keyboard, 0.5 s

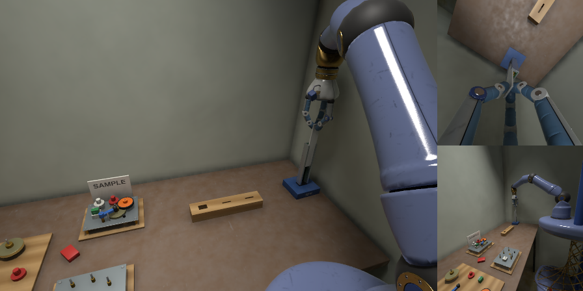R 317 320 699, 1 100 -5, -35 5 94, 0, tips 0 -10 147, 6 4 146, -6 4 146. Base. Camera 586, 1 50 87, 100 -2 0

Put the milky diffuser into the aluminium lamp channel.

> f28 x1
